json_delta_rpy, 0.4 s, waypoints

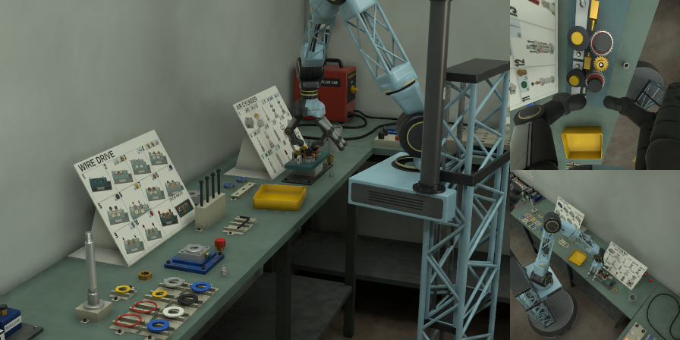R 541 -150 122, 1 0 -100, -94 -33 0, 27, tips 0 -26 158, 30 123 159, 0 24 160, -30 124 157. Base. Camera -812 2098 809, 55 -78 -28, -82 -57 -1

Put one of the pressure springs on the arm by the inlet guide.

{"arm": {"position": {"x": -46.1, "y": 151.0, "z": 9.7}, "rotation": {"roll": -0.1, "pitch": 0.5, "yaw": 14.2}, "thumb": {"thumb_x": 0.0, "thumb_y": 0.4, "thumb_z": 0.0}, "index": {"index_x": 0.0, "index_y": 2.1, "index_z": -1.9}, "middle": {"middle_x": 0.0, "middle_y": 0.3, "middle_z": -0.1}, "ring": {"ring_x": 0.0, "ring_y": -0.4, "ring_z": 0.4}}, "base": {"forward": 0.0, "left": -0.1, "turn_left": 0.0}}
